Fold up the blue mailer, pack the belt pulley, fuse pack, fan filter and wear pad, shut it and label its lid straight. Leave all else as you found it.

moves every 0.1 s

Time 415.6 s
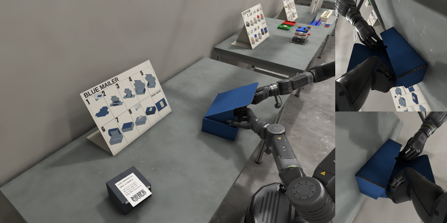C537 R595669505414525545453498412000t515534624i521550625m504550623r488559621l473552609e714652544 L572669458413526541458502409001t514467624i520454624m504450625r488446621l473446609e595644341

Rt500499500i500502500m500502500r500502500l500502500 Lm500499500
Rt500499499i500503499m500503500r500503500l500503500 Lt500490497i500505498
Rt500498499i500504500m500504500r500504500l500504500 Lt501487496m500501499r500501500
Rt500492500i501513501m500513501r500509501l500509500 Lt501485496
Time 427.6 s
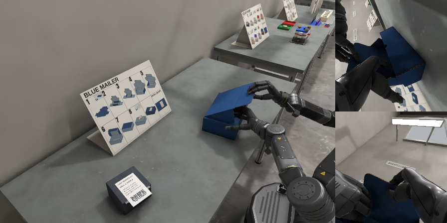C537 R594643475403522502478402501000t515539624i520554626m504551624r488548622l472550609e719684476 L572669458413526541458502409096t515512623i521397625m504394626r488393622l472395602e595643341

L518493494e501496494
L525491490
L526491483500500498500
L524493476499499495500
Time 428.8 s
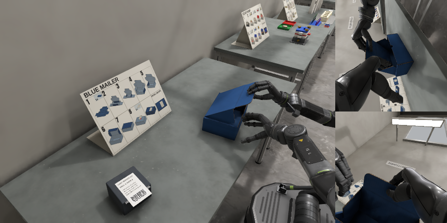C537 R594643475402522502478402501000t515539624i520554626m504551624r488548622l472550609e719684476 L579664432424558530467507406096t515512623i521397625m504394625r488393622l472395602e602620319

L473496485496495483500
L474496489496496483500
L477497496496496483500
L480497503496496483500
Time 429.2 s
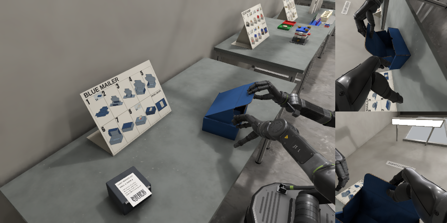C537 R594643475402522502478402501000t515539624i520554626m504551624r488548622l472550609e719684476 L569663427438575522475508404096t515512623i521397625m504394625r488393622l472395602e602613318

L480498509496495483500
L478499514496495483500
L474500518496495482500e475502527
L471500521496496483500e473502531
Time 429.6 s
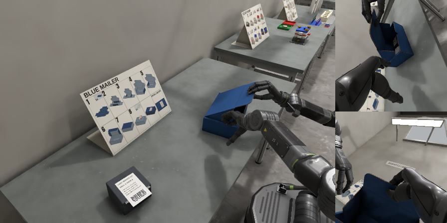C537 R594643475403522502478402501000t515539624i520554626m504551624r488548622l472550609e719684476 L561663431456589514483507402096t515512623i521397625m504394625r488394622l472395602e594614326

L469501523496496483500e473503535
L468502524496496483500
Rt500512496 L468501524496495484500
L469502524496495484500
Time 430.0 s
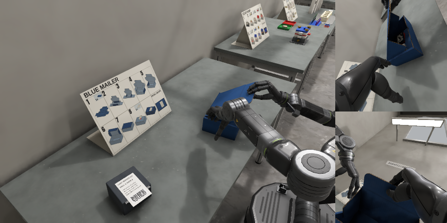C537 R594643475402522502478402501000t515539624i520554626m504551624r488548622l472550609e719684476 L549664440478597507490505401096t515512623i521397625m504394625r488393622l472395602e583615342

L472503523497496486500
L477504523498497489500
L482506525498498493500
L488507529498499495500
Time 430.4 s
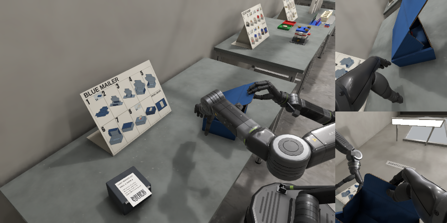C537 R594643475403522502478402501000t515539624i520554626m504551624r488548622l472550609e719684476 L540666449494600502495502400096t515512623i521396625m504394625r488393622l472395602e577618358

L492508534499499496500
L496510537499499496500e493502539
L499510535499499497500
L501508528499499498500
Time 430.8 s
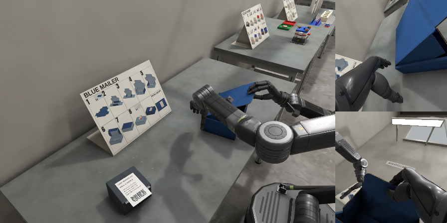C537 R594643475403522502478402501000t515539624i520554626m504551624r487549622l472550609e719684476 L538670463500600500496500400096t515512623i521396625m504394625r488393622l472395602e575619373

L502504519
L501502509500499500500
hold
hold
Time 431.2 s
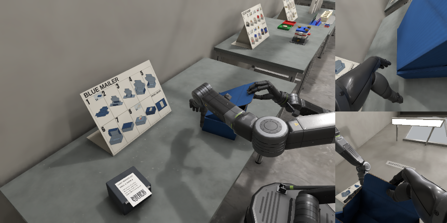C537 R594643475403522502478402501000t515539624i520554626m504551624r487549622l472550609e719684476 L538672468501600500497500400096t515512623i521396625m504394625r488393622l472395602e575620378

hold
L501499500
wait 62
Rt500514495i500487495m500496498 L504502502
Rt501516494i500486494m500495497 L508506503500501500500
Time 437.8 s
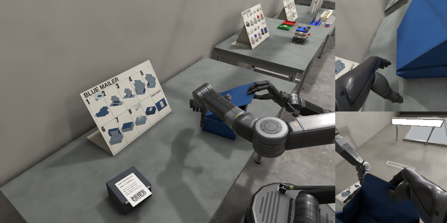C537 R594643475403522502478402501000t515539624i521554626m504551624r487549622l472550609e719684476 L539672468501600500497500400096t515512623i521396625m504394625r488393622l472395602e575620378

Rt501517494 L510509503
Rr500499500 L509508502500501500500
Rm500495498 L509508502
L509508503500501500500
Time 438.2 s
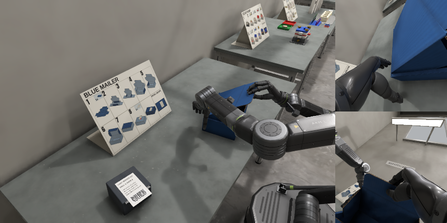C537 R594643475403522502478402501000t516539624i522554626m504551624r487548622l472550609e719684476 L543676469501600500495500400096t515512623i521396625m504394625r488393622l472395602e575622377

L510509503
L509507503500501500500
R501501500500501501500 L506504502
R502502500501502501500 L504502501
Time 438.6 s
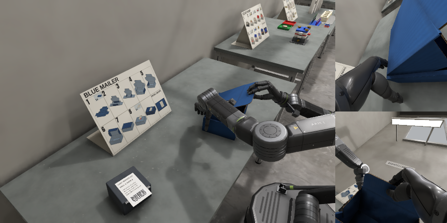C537 R594643475402521503479402502000t516539624i522554626m504551624r487548622l472550609e719684475 L545678470501600501495501400096t515512623i520395624m504394625r488393622l472395602e575623377

R502503500
R502504500500501502500r501497498
R501504500500500503500 Li503498500
R500505501
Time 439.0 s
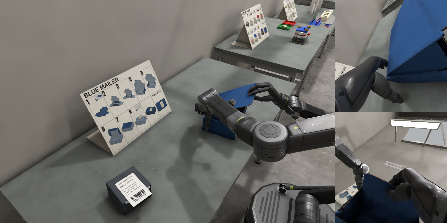C537 R595644475402519504481402501000t516539624i522553626m504551624r488548622l472550609e720684472 L545679469501600501495501400096t515512623i520395624m504394625r488393622l472395602e575623377

R499504501500500502500
R499505501500500503500
R498505502500500504500 Li503499500
R497506503500500504500
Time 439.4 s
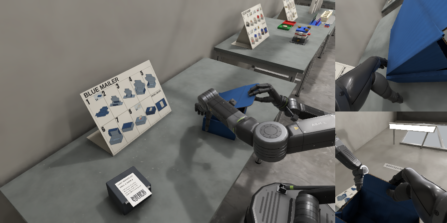C537 R595645475401514504486401501000t516540624i522554626m504551624r488548622l472550609e720683470 L545679469501600500495501400096t515512623i521393624m504394625r488393622l472395602e575623377

R496507503500500503500
R495508503500500503500
R493508504500501503500t499516494 Li503502501
R491508504500501503500
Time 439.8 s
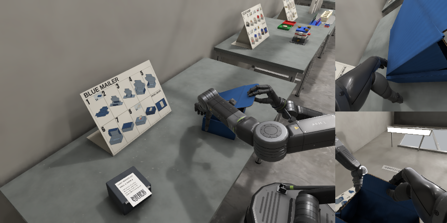C537 R595646475400508504492400501000t516540624i522554626m504551624r488549622l472551609e720683468 L545678469501600500496500400096t515512623i519392623m504394625r488393622l472395602e575623377

Rm501494497r501496498l501498499
R493506503 L504501501i505503501
Rt502520491i498487495m501496498r500497498
Li506503501
Li507502501
hold
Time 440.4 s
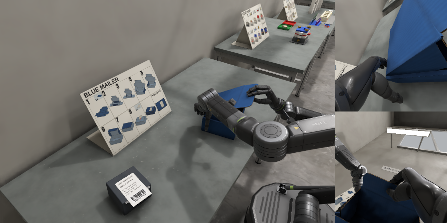C537 R594647475400507504493400500000t516542623i520555626m504553625r487550622l472551609e719683468 L545679469501600500497500400096t515512623i520394624m504394625r488393622l472395602e575623377

Rt501517493i499485494m500494497r501495498 Li507502501
Li507502501
Li507502501
Li507502501
Li507503501
Li507504501
Li507505501
Li507505502
Li507505502
Li506507502
Rt500517493l500498499
Li506508502
Li506507502
Li506507502
Li505508502
Li505509502
hold
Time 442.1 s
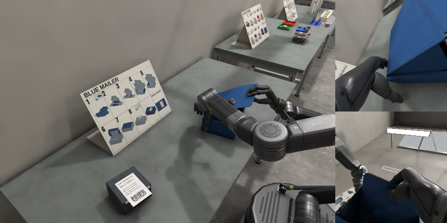C537 R594647475400507504493400500000t516542623i520555626m504553624r487550622l471551609e719683468 L544678470501600500497500400096t515512623i521400625m504394625r488393622l472395602e575623377

Rt499516493 Li505509502
hold
hold
hold
hold
hold
hold
hold
hold
Rt498515494m501493497r502494497
hold
hold
Rr501495498
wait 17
Rt497514494i500484493m500493496l501498500
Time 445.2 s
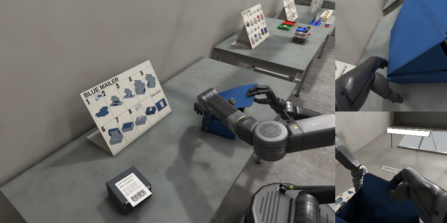C537 R594647475400507504493400500000t516541623i520555626m505553625r487550622l471551609e719683468 L544678470501600501497501400096t515512623i521402626m504394625r488393622l472395602e575623377

hold
hold
Ri499486494
Li505507502
hold
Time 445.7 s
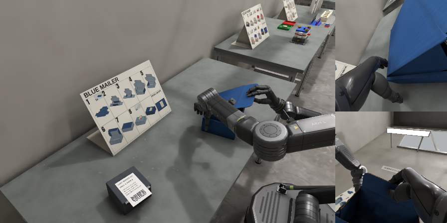C537 R594647476400507504493400500000t516541623i523554626m504552624r488550622l472551610e719683468 L544678470501600501497501400096t515512623i521402626m504394625r488393622l472395602e575623377

Ri497487495m500494497l501498499
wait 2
Li505506501
Rt497514495i498486494
hold
Li505505501
Ri500485494l502497499
hold
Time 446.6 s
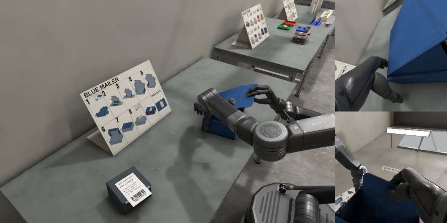C537 R594647475400507504493400500000t515541623i521554626m503552624r488550622l471551610e719683468 L545678470501600501497501400096t515512623i521403626m504394625r488393622l472395602e575623377

Re496501507
Ri498486494e497501515
Re497502520
Re496502519 Li505506502
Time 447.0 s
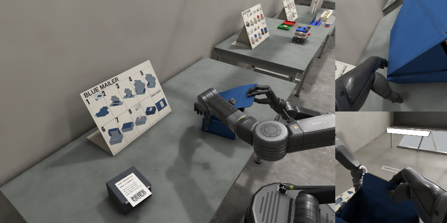C537 R594647476400507504493400500000t516541623i522554626m503552624r488550622l472551610e719684473 L545678470501600501497501400096t515512623i521403626m504394625r488393622l472395602e575623377

Re496502519
Re496501520
Re495500521
Re495500521 Li505507501
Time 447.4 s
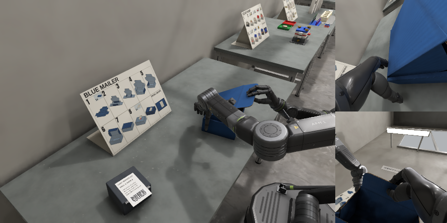C537 R594647476400507504493400500000t516541623i522554626m503552624r488550622l472551610e719684480 L545678470501600501497501400096t515512623i521402626m504394625r488393622l472395602e575623377

Re494499522 Li505506501
Re493499524 Li505504501
Re493498526
Re491497528
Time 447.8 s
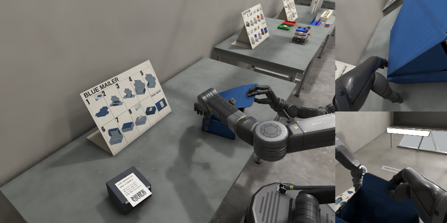C537 R594647476400507504493400500000t516541623i522554626m503552624r488550622l472551610e718683490 L545678470501600501497501400096t515512623i521401626m504394625r488393622l472395602e575623377

Re490496530 Li505505501
Re488494533 Li505505501
R494504501e486492536 Li505504501
Re483490536
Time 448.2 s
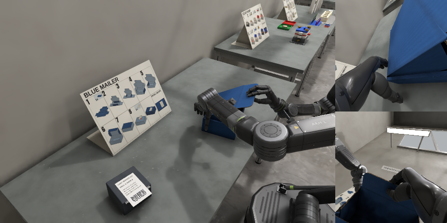C537 R594647476400507504493400500000t516541623i522554626m503552624r488550622l472551610e715681502 L545678470501600501497501400096t515512623i521402626m504394625r488393622l472395602e575623377

R494505501500505501500e486495518
R494505500500510503500
R494506498500514504500t502519492m501495498r501496498l501498499
R494507498500516504500
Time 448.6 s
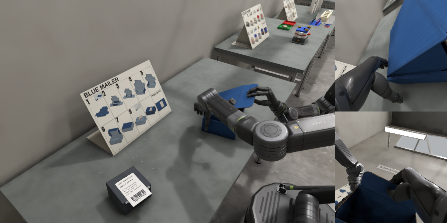C537 R594648475402503517497400500000t516542623i522554626m504553625r487551623l470553610e712681503 L544678470501600501497501400096t515512623i521401626m504394625r488393622l472395602e575623377

R494506499500516504500
R493505500500514503500t501517493l505494498
R493505502500510502500
R493505503
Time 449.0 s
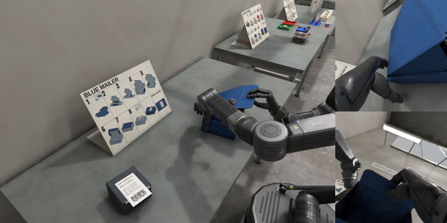C537 R594648475405500530500400499000t517543622i522554626m504554625r487553623l469555611e710683494 L544678470501600501497501400096t515512623i521401626m504394625r488393622l472395602e575623377

R493505504499504501500t501517493i498487494r501493497l504494498 Li505504501
R492504505
R491504505
R492504505 Li505504501
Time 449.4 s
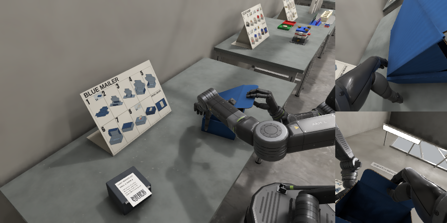C537 R593648475405498532501400499000t516543622i521555626m504554625r487554624l469556611e710683493 L544678469501600501497501400096t515512623i521400626m504394625r488393622l472395602e575623377

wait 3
Li505505501
hold
hold
Li505505502
Li505506502
hold
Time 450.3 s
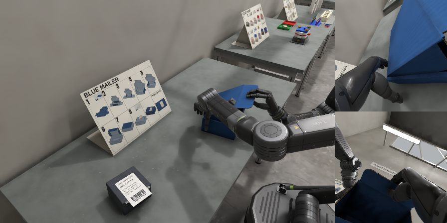C537 R593649475405498532501400498000t516543622i521555626m504555625r487554624l469556611e709683493 L544678470501600501497501400096t515512623i521400626m504394625r488393622l472395602e575623377

hold
Li505506501
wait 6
Li506506502
hold
hold
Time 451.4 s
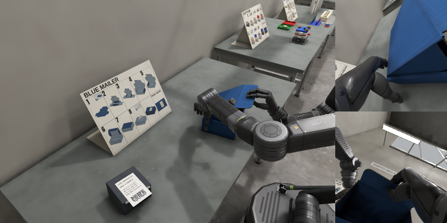C537 R593649475405498533501400499000t516543622i521555626m504555625r487554624l469556611e709683493 L544678470501600501497501400096t515512623i521401626m504394625r488393622l472395602e575623377

hold
hold
Li505506501
hold
Li506505501
hold
Li506504501
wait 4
Li505505501
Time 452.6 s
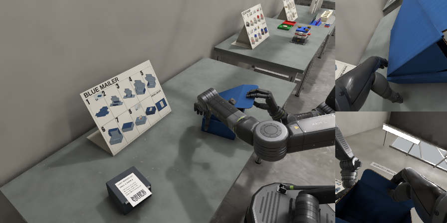C537 R593649475406498533501400499000t516543622i521555626m504555625r487554624l469556611e709683493 L544678469501600501497501400096t515512623i521402626m504394625r488393622l472395602e575623377

hold
hold
Li505505502
Li505506502
hold
Li505508501
Li505506501
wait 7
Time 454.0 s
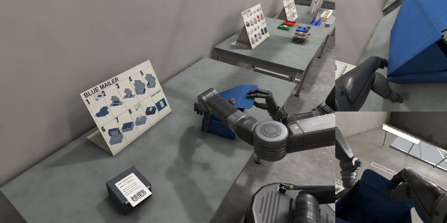C537 R593649475406498533501400499000t516543622i521555626m504555625r487554624l469556611e709683493 L544678470501600501497501400096t515512623i521402626m504394625r488393622l472395602e575623377

hold
Li505505501
hold
Li505506501
Li505506502
Li505507502
Li505507502
Li505507501
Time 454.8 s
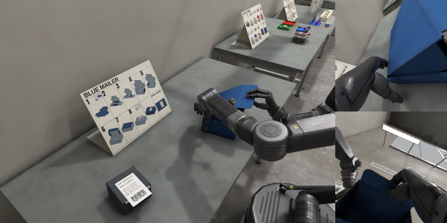C537 R593649475406498533501400499000t516543622i521555626m504555625r487554624l469556611e709683493 L544678470501600501497501400096t515512623i521402626m504394625r488393622l472395602e575623377

hold
Li505505501
Li505505501
hold
hold
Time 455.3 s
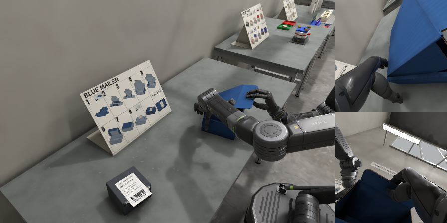C537 R593649475406498533502400499000t516543622i521555626m504555625r487554624l469556611e709683493 L544678470501600501497501400096t515512623i521403626m504394625r488393622l472395602e575623377

hold
Li505506502
hold
hold
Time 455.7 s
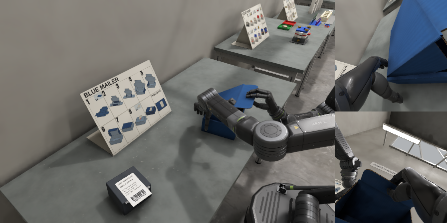C537 R593649475406498533501400499000t516543622i521555626m504555625r487554624l469555611e709683493 L544678470501600501497501400096t515512623i521402626m504394625r488393622l472395602e575623377

Li505507501
hold
Li505505501
hold
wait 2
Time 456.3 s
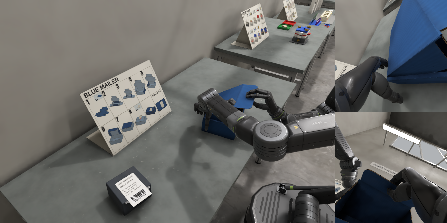C537 R593649475406498533501400499000t516543622i521555625m504555625r487554624l469555611e709683493 L544678470501600501497501400096t515512623i521402626m504394625r488393622l472395602e575623377

hold
hold
hold
hold
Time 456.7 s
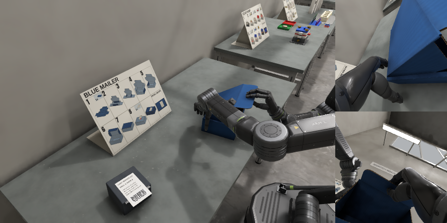C537 R593649475406498533501400499000t516543622i521555625m504555625r487554624l469555611e709683493 L544678470501600501497501400096t515512623i521402626m504394625r488393622l472395602e575623377

hold
hold
hold
hold
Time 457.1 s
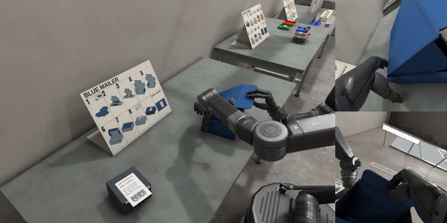C537 R593649475406498533501400499000t516543622i521555625m504555625r487554624l469555611e709683493 L544678470501600501497501400096t515512623i521402626m504394625r488393622l472395602e575623377

hold
hold
hold
hold
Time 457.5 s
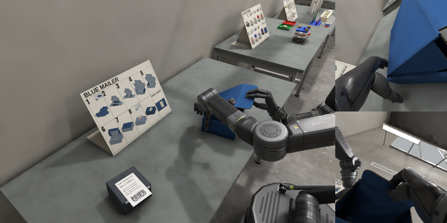C537 R593649475406498533501400499000t516543622i521555625m504555625r487554624l469555611e709683493 L544678470501600501497501400096t515512623i521402626m504394625r488393622l472395602e575623377

R495503504
hold
hold
hold
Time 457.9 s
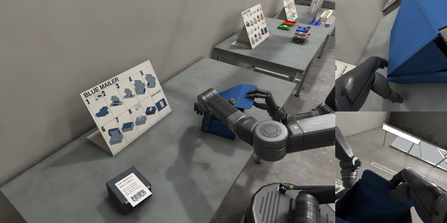C537 R593649475406498533501400499000t516543622i521554625m504555625r487554624l469555611e709683493 L544678470501600501497501400096t515512623i521402626m504394625r488393622l472395602e575623377

hold
hold
hold
hold
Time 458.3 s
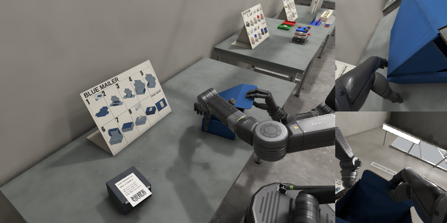C537 R592649475406498533501400499000t516542622i521554625m504555625r487554624l469555611e709683493 L544678470501600501497501400096t515512623i521402626m504394625r488393622l472395602e575623377

Li505505501
hold
hold
Rt501518493i499487495l502495498
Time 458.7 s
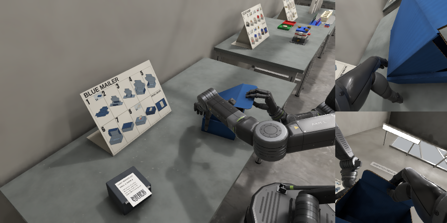C537 R592649475406498533501400499000t516542622i521554625m504555625r487554624l469554611e709683493 L544678470501600501497501400096t515512623i521403626m504394625r488393622l472395602e575623377

hold
hold
hold
Li505505501
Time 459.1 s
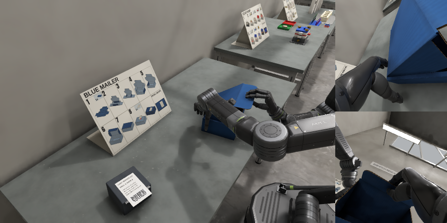C537 R592649476406498533501400499000t516542623i522554626m504554625r487554624l469554610e709683493 L544678470501600501497501400096t515512623i521403626m504394625r488393622l472395602e575623377

hold
hold
Li505506502
hold
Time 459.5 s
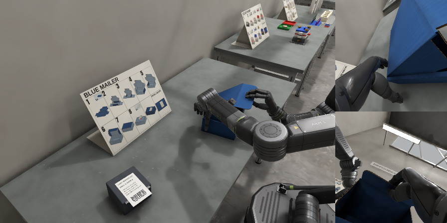C537 R592649476406498533501400499000t516542623i522554626m504554625r487554624l469554610e709683493 L544678470501600501497501400096t515512623i521403626m504394625r488393622l472395602e575623377

Li505506501
Li505506501
hold
Rt502519491l503497499 Li505503501
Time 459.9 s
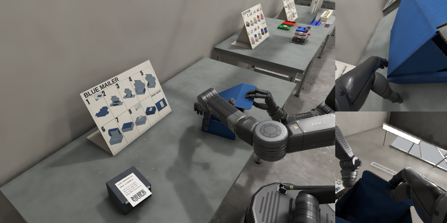C537 R592649476406498533501400499000t516542623i522554625m504554625r487554624l469554610e709683493 L544678470501600501497501400096t515512623i521404626m504394625r488393622l472395602e575623377

hold
hold
hold
Li504504501
hold
hold
hold
Li504503501
hold
hold
hold
Li504504501
Li504503501
hold
Li504503500
Li504503501
Li504502500
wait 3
Li504503501
Li504504501
hold
Rt503520491i498486494l502497499
Li504505502
hold
Li504505501
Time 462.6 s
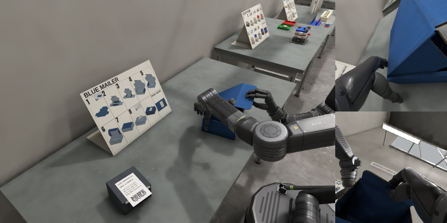C537 R592649476406498533501400499000t516542623i521554625m504554625r487554624l469554610e709683493 L545678470501600501497501400096t515512623i521401626m504394625r488393622l472395602e575623377

hold
Li504504501
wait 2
Li504504501
Li504504501
hold
Li504503501
hold
Li504503500
Li504503500
Li504502500
Li504502501
Li503504502
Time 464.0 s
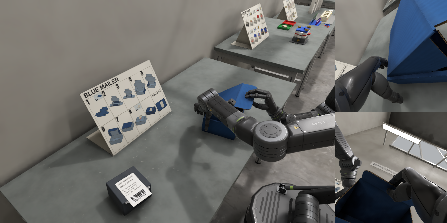C537 R592649476406498533501400499000t516542623i521554625m504554625r487554624l469554610e709683493 L544678469501600501497501400096t515512623i521401626m504394625r488393622l472395602e575623377

hold
Li504504501
Ri499487495l501498500
Li504503500
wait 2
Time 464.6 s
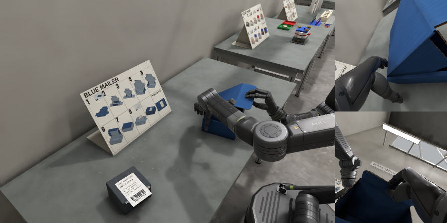C537 R592649476406498533501400499000t517542623i522554626m504554625r487554624l469554611e709683493 L545678469501600501497501400096t515512623i520402626m504394625r488393622l472395602e575623377

Li504503501
Li504504502
hold
Li505504501
hold
Li505503500
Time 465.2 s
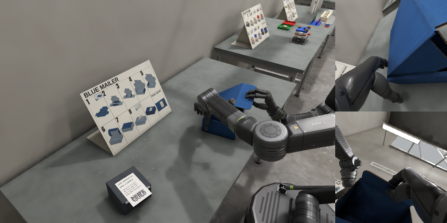C537 R592649476406498533501400499000t517542623i522554626m504554625r487554624l469554611e709683493 L545678470501600501497501400096t515512623i521403626m504394625r488393622l472395602e575623377

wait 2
Li504503501
Li504504502
Rt503521490i497486494l502497499
Li505504501
